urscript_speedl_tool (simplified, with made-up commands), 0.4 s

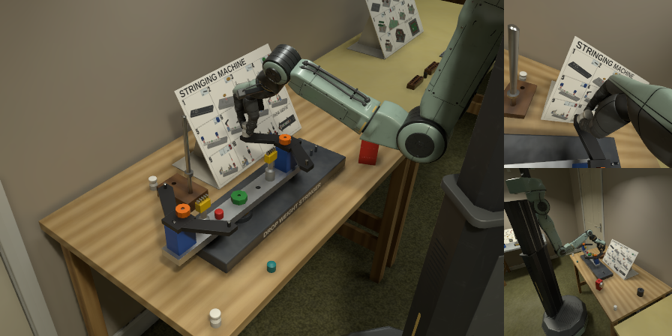R -10 701 1140, -2 100 2, -47 -3 88, 3, tips 20 41 148, 21 72 149, 9 54 76, -14 51 68. Base. Camera 895, 0 59 81, 100 -1 0

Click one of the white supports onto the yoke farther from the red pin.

speedl(in_tool([0.001, -0.003, 0.012, 0.00, 0.00, 0.00]), a=5)
rq_move(255)
set_thumb([0.000, 0.000, 0.000])
set_index([0.000, 0.000, 0.000])
set_middle([0.000, 0.000, 0.000])
set_ring([0.000, 0.000, 0.000])
set_base([0.000, 0.000, 0.000])
